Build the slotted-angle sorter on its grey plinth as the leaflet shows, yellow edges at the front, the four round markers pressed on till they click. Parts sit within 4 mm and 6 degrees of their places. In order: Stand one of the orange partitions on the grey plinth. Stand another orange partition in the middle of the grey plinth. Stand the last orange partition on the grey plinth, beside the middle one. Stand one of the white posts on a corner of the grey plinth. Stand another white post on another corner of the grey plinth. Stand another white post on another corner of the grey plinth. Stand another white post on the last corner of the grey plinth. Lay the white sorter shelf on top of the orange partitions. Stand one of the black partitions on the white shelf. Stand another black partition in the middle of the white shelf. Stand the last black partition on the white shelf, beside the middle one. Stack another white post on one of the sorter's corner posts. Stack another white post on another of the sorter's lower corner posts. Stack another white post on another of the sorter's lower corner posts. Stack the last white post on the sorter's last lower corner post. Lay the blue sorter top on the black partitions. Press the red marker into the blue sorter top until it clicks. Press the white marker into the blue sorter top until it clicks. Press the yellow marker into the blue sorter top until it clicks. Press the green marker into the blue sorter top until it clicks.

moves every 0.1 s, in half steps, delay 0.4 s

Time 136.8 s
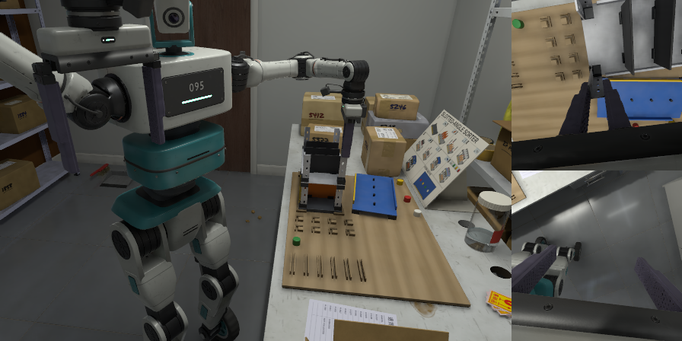C526 R450551370500600500437500423128e379501388 L573612516500600500512500599021e541553584

L500518500500500500515
L500510500
hold
hold
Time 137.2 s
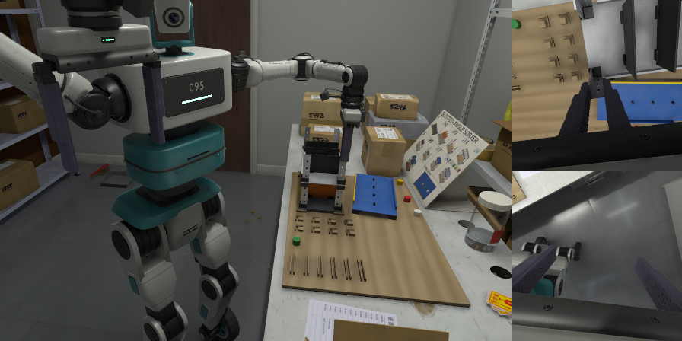C526 R450551370500600500437500423128e379501388 L573616516500600500512500599021e541554584

hold
hold
L500480500
L500460500500500500479
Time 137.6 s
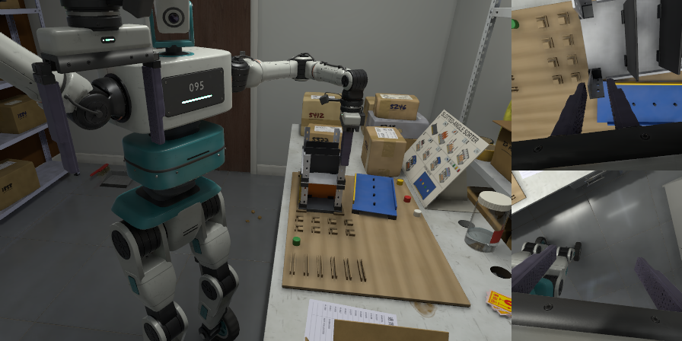C526 R450551370500600500437500423128e379501388 L573619516500600500512500599036e541554584

L502446504500496500500
L505444509500490500500
L514458521500478500500
L520486532502466501500
L530524548502448501500
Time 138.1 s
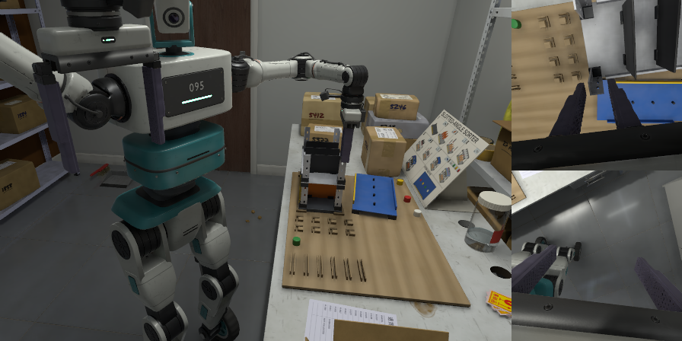C526 R450551370500600500437500423128e379501388 L573614516500600500512500599036e541553584

L537556562500432500500
L542578568500424500500
L544588572500424500500
L544594572500424500500
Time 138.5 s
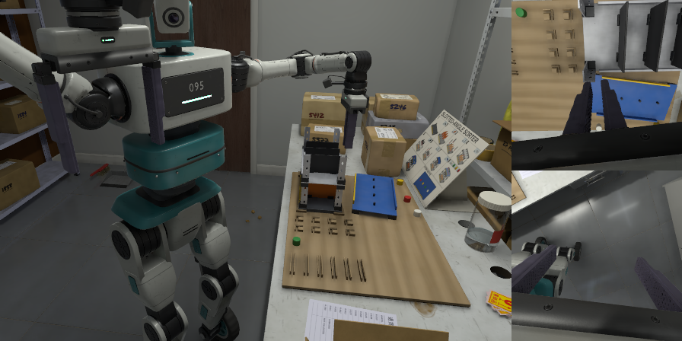C526 R450551370500600500437500423128e379501388 L576606520500600500496500600015e540552585

L542592568501424498500
L539590563501430498500
L535586555501440498500
L527580543501454498500
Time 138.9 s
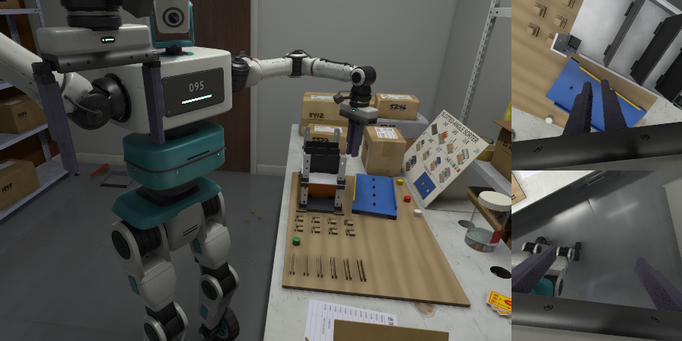C526 R450551370500600500437500423128e379501388 L583619532499600500451500587015e535552591

L520572532500466497500
L512558517500478497500
L506540508501490498500
L502520501
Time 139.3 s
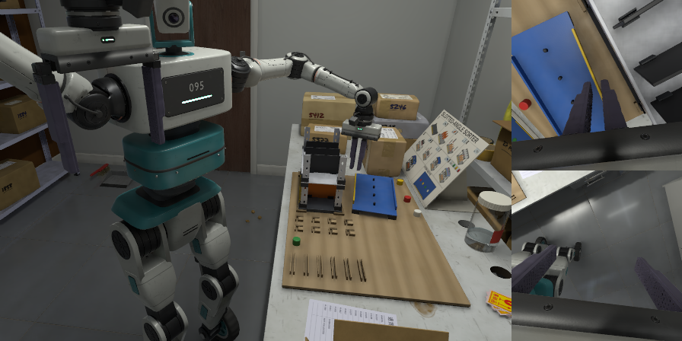C526 R450551370500600500437500423128e379501388 L592639547499600500413499549015e535554590

L500506500500500500500
L500500500
hold
L500502500
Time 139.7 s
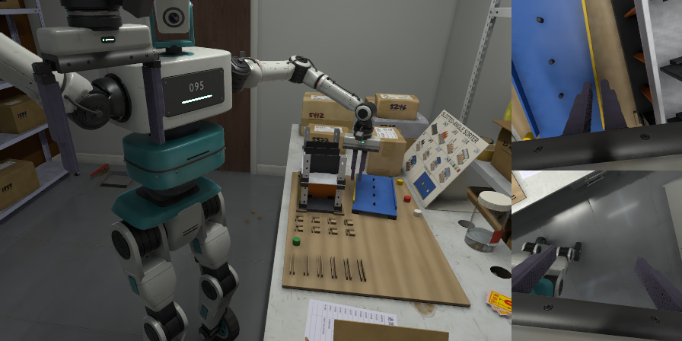C526 R450551370500600500437500423128e379501388 L596654553500600500404500527015e537557588

L500514500
L498528499
L498532499
L500528500500500500485
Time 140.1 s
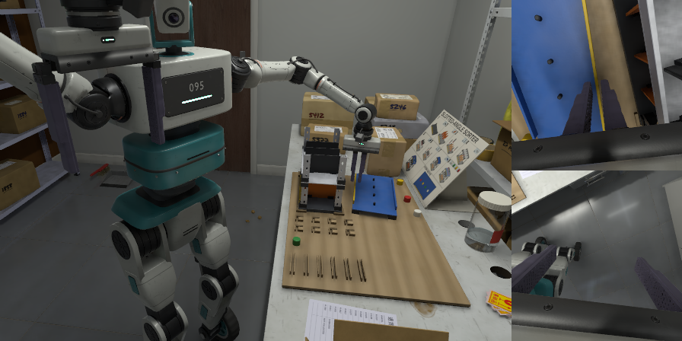C526 R450551370500600500437500423128e379501388 L596655553500600500404500527015e537557588

L500516500
L500506500
hold
hold
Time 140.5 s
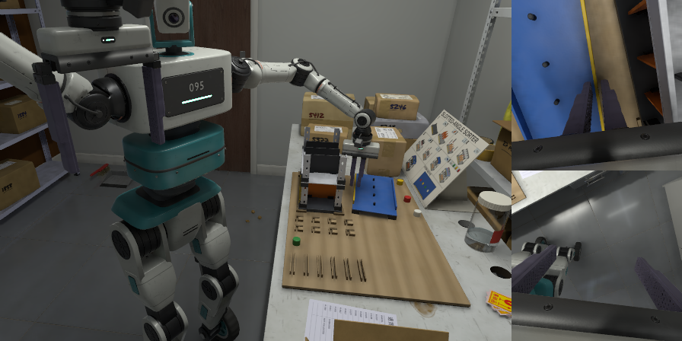C526 R450551370500600500437500423128e379501388 L596660553499600500404499527015e538558587

hold
L500480500
L500452500
L501414498
L498388499
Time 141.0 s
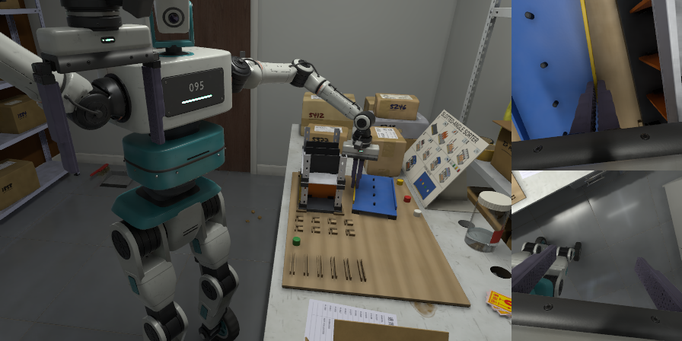C526 R450551370500600500437500423128e379501388 L596662553500600500404500527005e539559586

L497372500
L494368501
L489368501498498499500
L483370502
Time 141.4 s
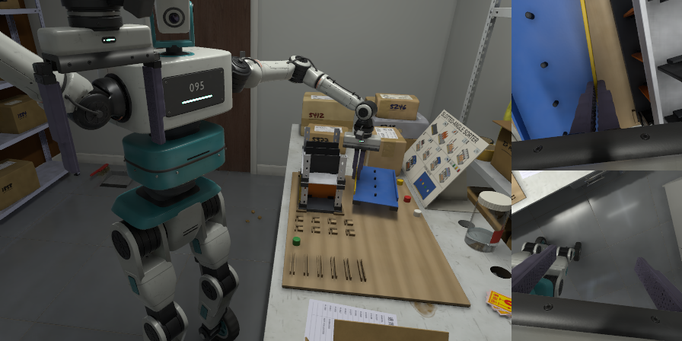C526 R450551370500600500437500423128e379501388 L596649553499600500404499527005e537556588

L473376501500498500500
L466386501500498500500
L455418502500496500500
L443450503497494500500
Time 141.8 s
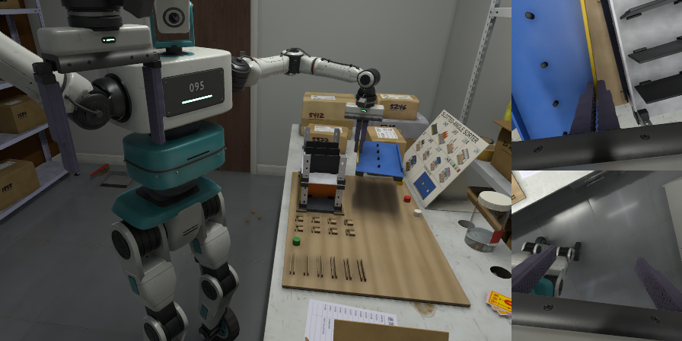C526 R450551370500600500437500423128e379501388 L594621553500600500403500526005e531550594

L424480505497494500500e447488534
L405498505500492500500e427488541
L387506506500492500500e412482542
L376508507499490502500e397478540
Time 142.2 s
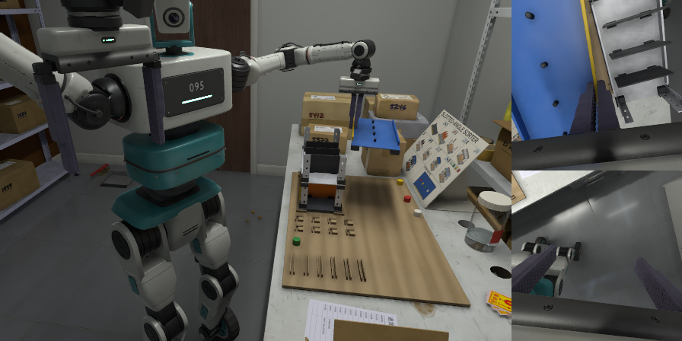C526 R450551370500600500437500423128e379501388 L585600554500600501403500524005e527547597

L383512508499490502500e398486533
L400516506499492502500e409490523
L431522503499494502500e436494512
L460522501e462498505
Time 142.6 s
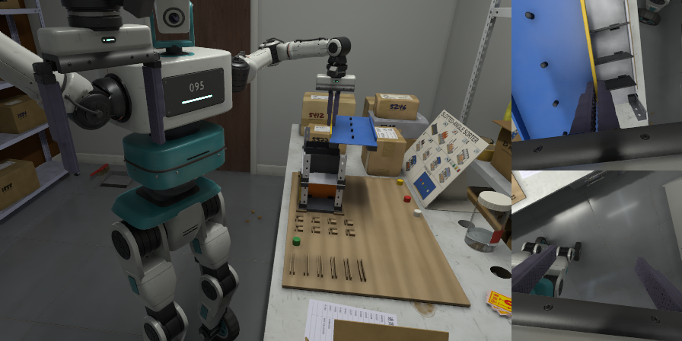C526 R450551370500600500437500423128e379501388 L564600556501600501402501518005e512544605

L484514500
hold
L500498500
hold
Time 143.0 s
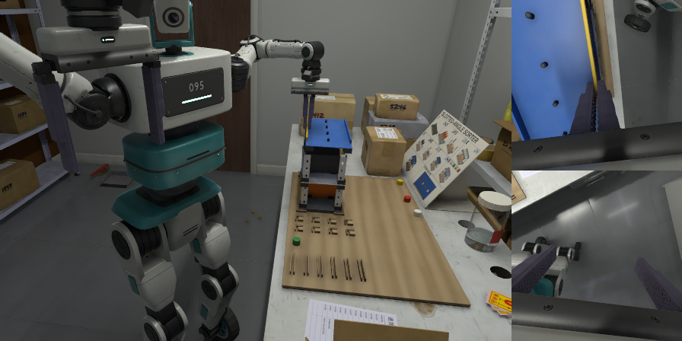C526 R450551370500600500437500423128e379501388 L545604557500600500401500512005e494541611

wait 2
L500508500498500496500
L500518500
L500520500
L500518500500500497500
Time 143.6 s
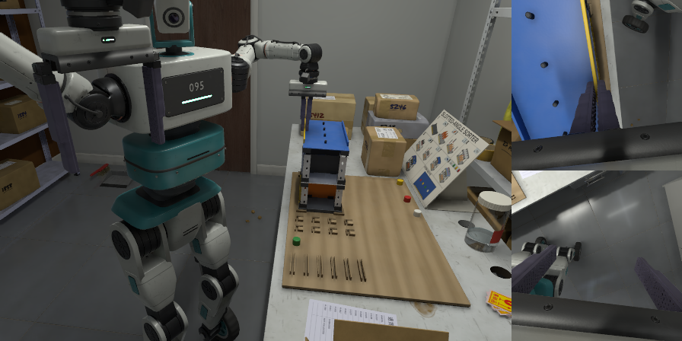C526 R450551370500600500437500423128e379501388 L544605557500600500401500512005e492541611

L500516500
L500516500500500500514
L500510500500500500509
hold
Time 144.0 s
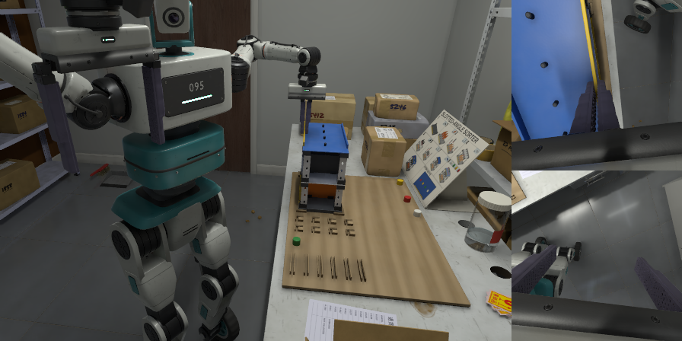C526 R450551370500600500437500423128e379501388 L544608557501600500401501512005e490541611

L500502500
hold
hold
L500476500
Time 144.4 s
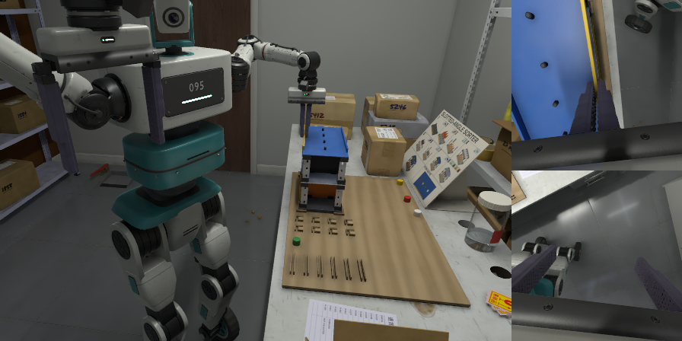C526 R450551370500600500437500423128e379501388 L544611557501600500401501512005e490541611

L503450500500498500525
L513426497499494502500e520504498
L526412493497490500500e541510494
L550426489494482501500e557504490
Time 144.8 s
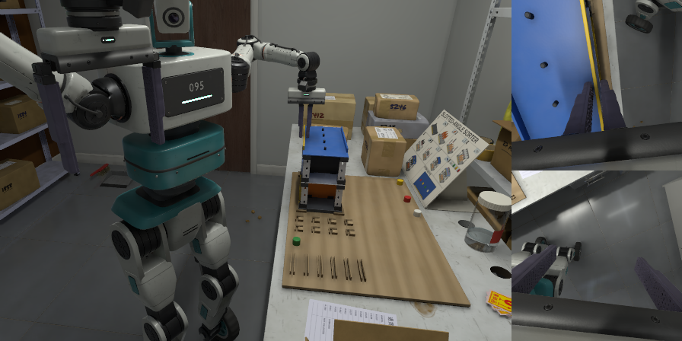C526 R450551370500600500437500423128e379501388 L544611557501600500401501512014e490541611

L572452484493472502500
L599486477492462501500
L618516472488456498500
L624540472487454497500
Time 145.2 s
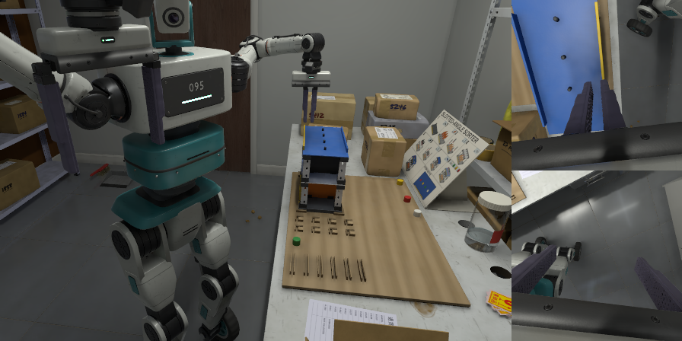C526 R450551370500600500437500423128e379501388 L547597557502600499400502508014e494542611

L622554473488452496500
L621564475489454494500
L618568475491456492500
L617570477490456490500
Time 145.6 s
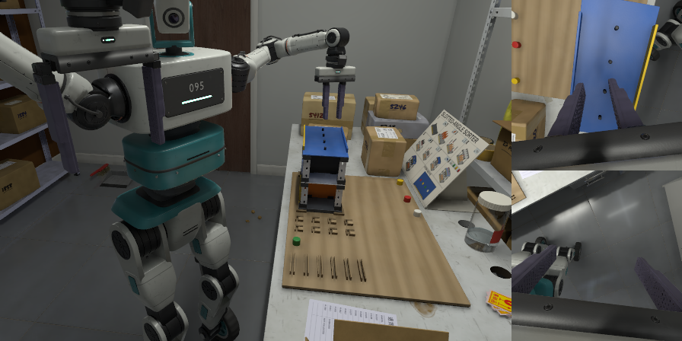C526 R450551370500600500437500423128e379501388 L570593551502600491403500477039e511542606

L617570477490456490500
L612570480492458491500
L606572481493460489500
L598572482494464488500
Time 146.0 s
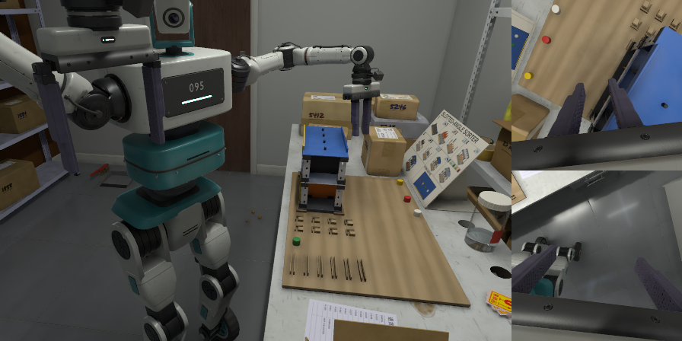C526 R450551370500600500437500423128e379501388 L596607545509598485416499446039e526547598

L589570485496468489500
L580572488496470492500e539528446
L571574489496474492500
L563570489498478490500
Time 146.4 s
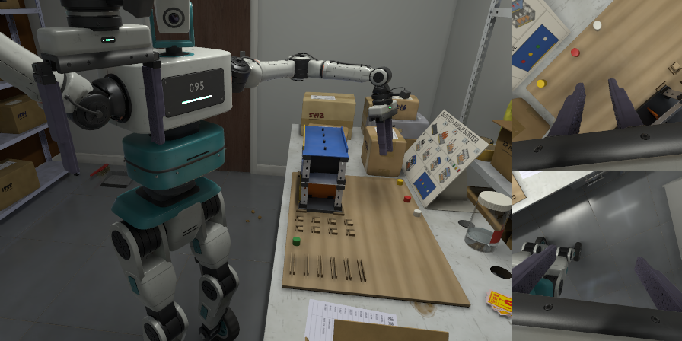C526 R450551370500600500437500423128e379501388 L619622540519597483436499423039e538554588

L550572492499482492500
L539570496499486494500
L528568497501490496500
L517558498501494496500
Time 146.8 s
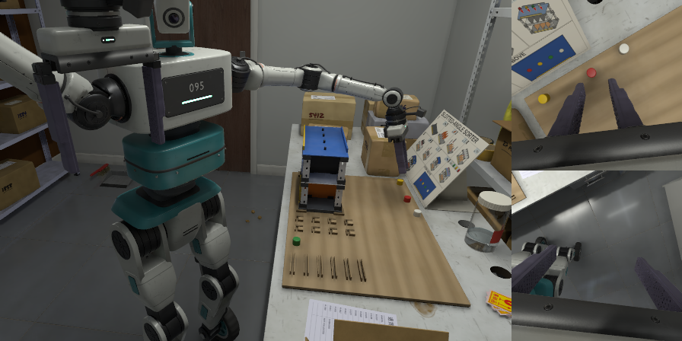C526 R450551370500600500437500423128e379501388 L635638537527595484453499412039e547561575

L508544499
L504522501
L502508501
hold
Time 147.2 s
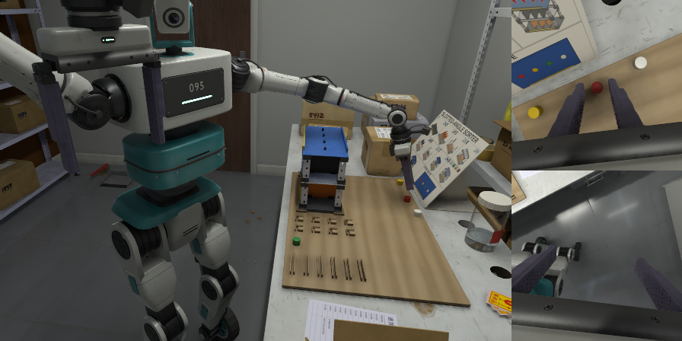C526 R450551370500600500437500423128e379501388 L642653535531594486462499408039e551569564

hold
L500516500500498500500
L499532502
L498536499
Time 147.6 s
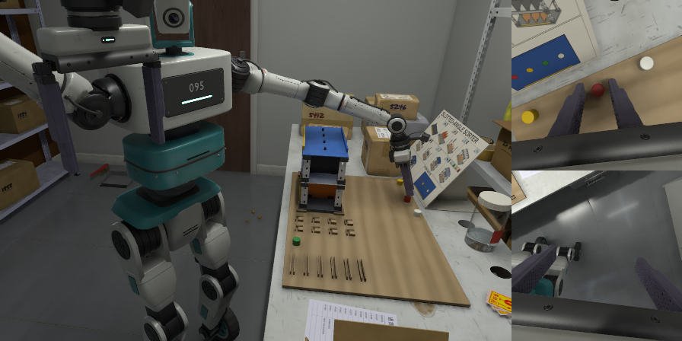C526 R450551370500600500437500423128e379501388 L643657536532594487462500407039e551572560

L500532500502500501461
L500518500
hold
hold
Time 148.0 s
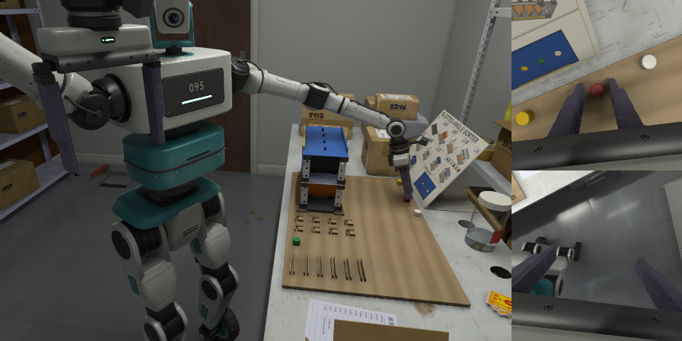C526 R450551370500600500437500423128e379501388 L643662536532594487463500407039e551574559

hold
hold
hold
hold
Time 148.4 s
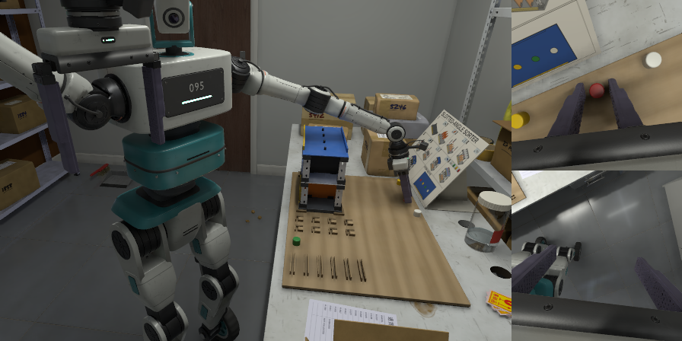C526 R450551370500600500437500423128e379501388 L643665536531594487463500407039e552576555

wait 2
L500480500
L499454502
L493422505500498500500
L485398506498494499500
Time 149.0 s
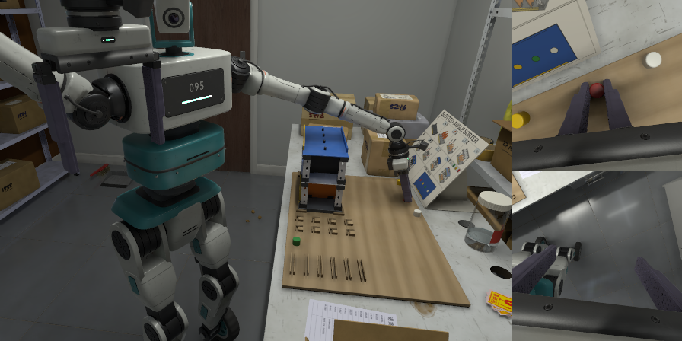C526 R450551370500600500437500423128e379501388 L643665536531594488463500407022e552576555

L474384513497490500500
L461382520499486502500
L446388525500480503500
L432398532500474503500
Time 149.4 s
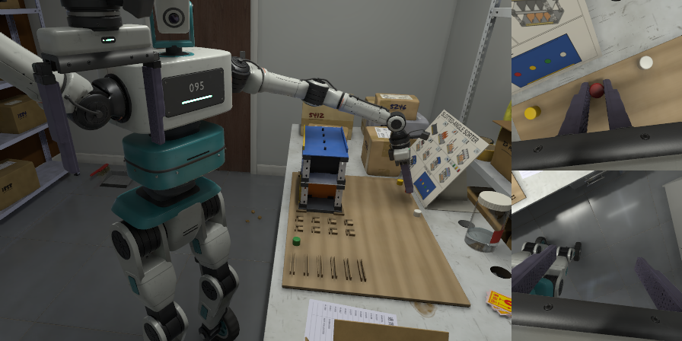C526 R450551370500600500437500423128e379501388 L642652536532594488464501407022e551571562

L422410539499470502500
L411422546499466502500
L401436551499462502500
L396446552499460504500
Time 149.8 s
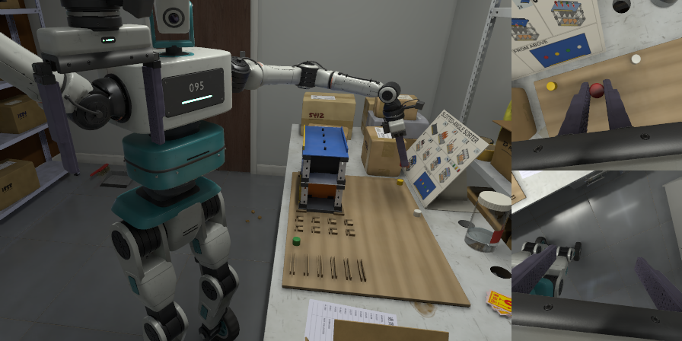C526 R450551370500600500437500423128e379501388 L633628541534594492476501403022e544560579

L392456554499458504500e424468552
L390462555500458503500e421478546
L392468554499458502500e420474538
L396474552499460504500e423476530
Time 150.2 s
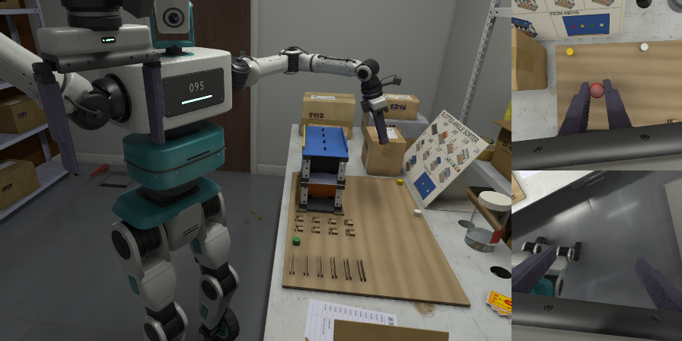C526 R450551370500600500437500423128e379501388 L613611552536593501503500400022e531549594

L401478548499462504500e426482525
L406482545500464503500
L415492541500468503500
L427502536499472502500
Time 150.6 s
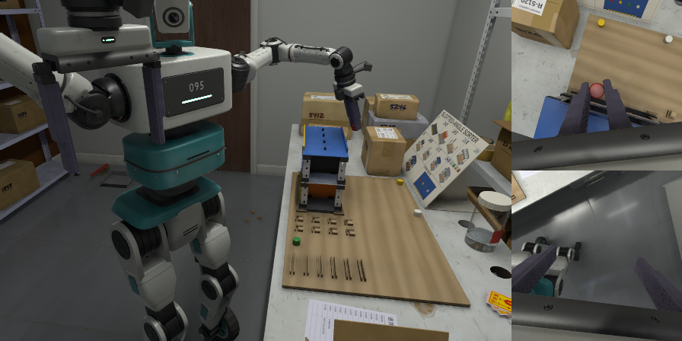C526 R450551370500600500437500423128e379501388 L590603564534593512533500406022e513543605

L450514524499480502500
L473522514499490502500
L489516507500496503500
hold
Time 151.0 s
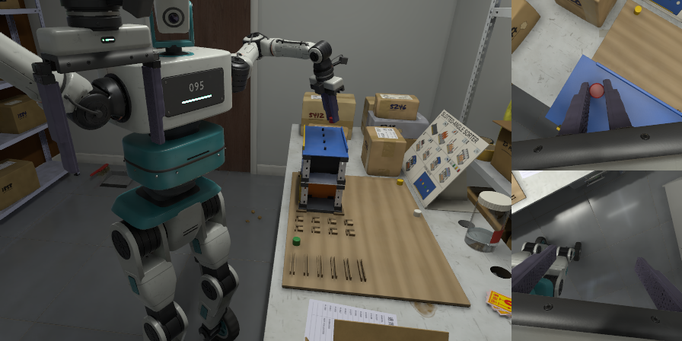C526 R450551370500600500437500423128e379501388 L570600573529594519556500417022e496539610

L501500498500500500500
hold
L500502500
L499512502
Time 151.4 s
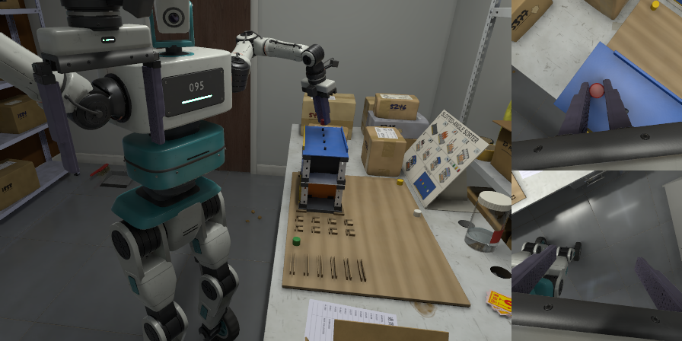C526 R450551370500600500437500423128e379501388 L565603576527594521562500421022e490537610

L499524502
L500526503
L502522501
L502524501
L502526501e500506503
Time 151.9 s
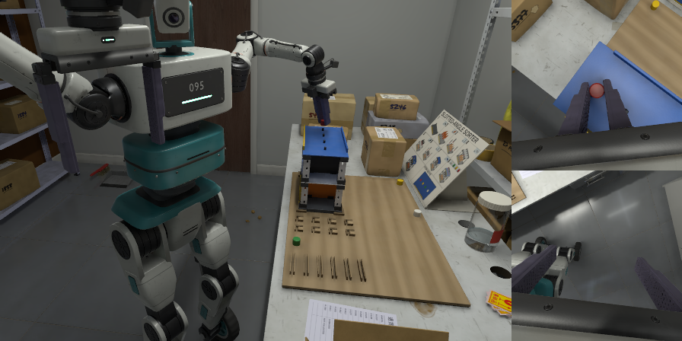C526 R450551370500600500437500423128e379501388 L565604576527594521562500421022e490537610

L500520500
hold
L500510500
L498502499
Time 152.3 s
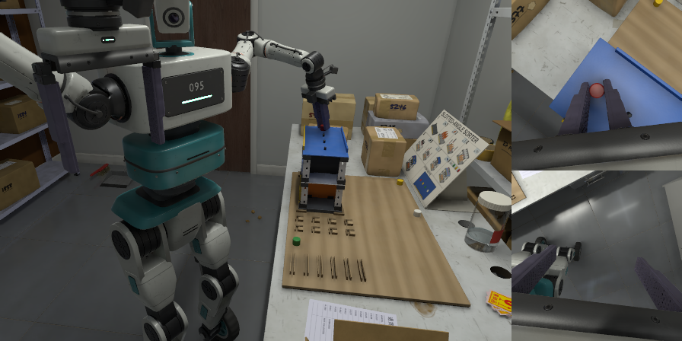C526 R450551370500600500437500423128e379501388 L565610576527594521562500421022e490537610

L498498499
L498494499
hold
hold
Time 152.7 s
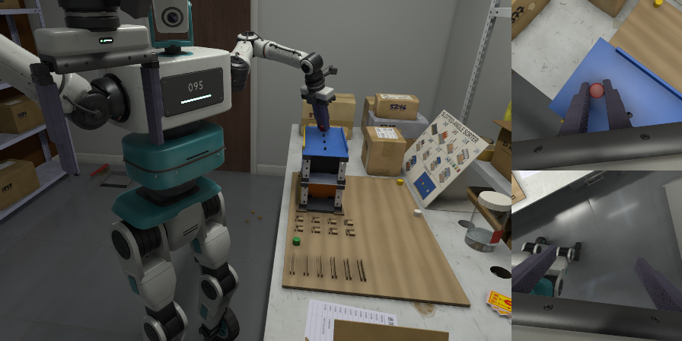C526 R450551370500600500437500423128e379501388 L565610576528594522562500421022e490538610

hold
L500500500498500499500
L500504500498500499514
hold
